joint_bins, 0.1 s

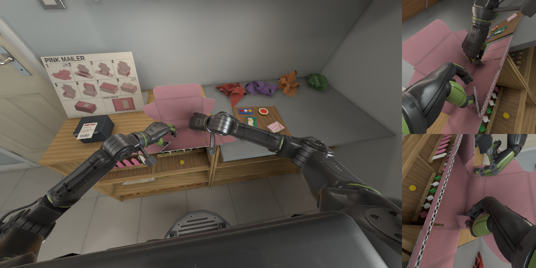R joints 49 34 -66 110 25 -59 -8, 529 -66 42, 58 -23 -78, 38 93 1, 0, tips 13 44 121, 20 57 124, 4 54 122, -10 43 56, -22 42 51. L joints 28 43 -43 121 38 -48 13, 461 76 61, 31 -24 -92, -65 65 -39, 34, tips 14 -21 125, 23 -70 125, 7 -70 125, -10 -40 66, -22 -39 59. Torso joints 360. Base. Head -8 52. Camera 94 -10 542, 61 -9 -79, -14 -99 0

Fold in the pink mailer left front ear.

128 128 128 128 128 128 128 0 128 128 128 128 128 128 128 128 128 128 128 128 128 128 128 128 128 128 128 128 128 128 82 128 127 128 128 128 128 128 128 128 128 128 128 128 128 128 128 128 128 128 128 128
